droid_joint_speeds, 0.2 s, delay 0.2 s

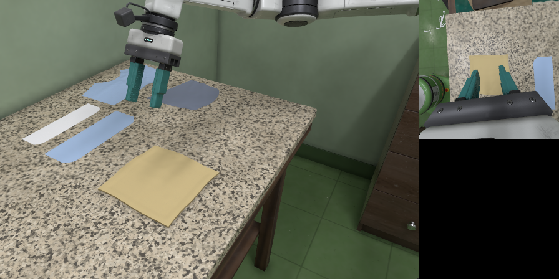R joints -56 78 -62 50 -101 81 -41, 350 703 972, -35 31 -88, 63 78 3, 44. Torso joints 358. Camera -249 731 1286, 79 -21 -57, -25 -97 2

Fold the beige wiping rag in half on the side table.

[-0.08, 0.07, 0.10, -0.46, 0.07, -0.11, -0.21, 0.53, 0.000]
